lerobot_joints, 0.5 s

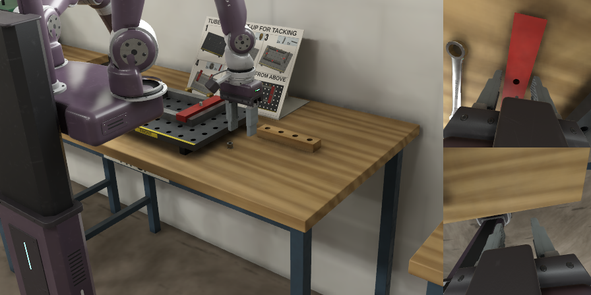R joints 41 5 39 124 0 13 -42, 241 -346 1032, -1 1 -100, 0 -100 -1, 48. L joints 24 65 23 54 0 38 -17, 516 397 884, 0 0 -100, 12 -99 0, 53. Torso joints 840. Base. Camera -758 -1143 1603, 68 59 -44, 63 -77 -5
{"right_j1.pos": 41.4, "right_j2.pos": 4.8, "right_j3.pos": 38.8, "right_j4.pos": 123.8, "right_j5.pos": 0.4, "right_j6.pos": 13.3, "right_j7.pos": -41.6, "right_grip.pos": 51, "left_j1.pos": 24.4, "left_j2.pos": 65.4, "left_j3.pos": 22.7, "left_j4.pos": 53.7, "left_j5.pos": -0.3, "left_j6.pos": 37.9, "left_j7.pos": -17.3, "left_grip.pos": 56, "t1.pos": 840.2, "forward.pos": 0.0, "left.pos": 0.0, "turn_left.pos": 0.0}

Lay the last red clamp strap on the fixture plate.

{"right_j1.pos": 41.4, "right_j2.pos": 4.8, "right_j3.pos": 38.8, "right_j4.pos": 123.8, "right_j5.pos": 0.3, "right_j6.pos": 13.3, "right_j7.pos": -41.5, "right_grip.pos": 51, "left_j1.pos": 24.4, "left_j2.pos": 65.7, "left_j3.pos": 22.7, "left_j4.pos": 53.5, "left_j5.pos": -0.3, "left_j6.pos": 37.6, "left_j7.pos": -17.2, "left_grip.pos": 14, "t1.pos": 840.2, "forward.pos": 0.0, "left.pos": 0.0, "turn_left.pos": 0.0}
